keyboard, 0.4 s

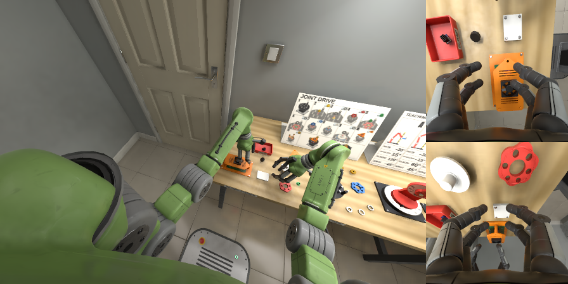R 319 649 320, -43 89 15, -33 0 -95, 31, tips 19 -24 147, 18 24 146, -18 23 146, -18 -23 147. L 179 626 403, 26 96 -9, -41 2 -91, 55, tips 18 36 147, 18 -35 147, -18 -34 147, -18 35 147. Base. Camera 710, 0 79 62, 100 0 0

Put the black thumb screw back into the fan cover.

R> x1 L> d31 f8 w8 k4 e5 l12 x30 thumb 0 -9 -1 index 0 10 -2 middle 0 10 -2 ring 0 -10 -2
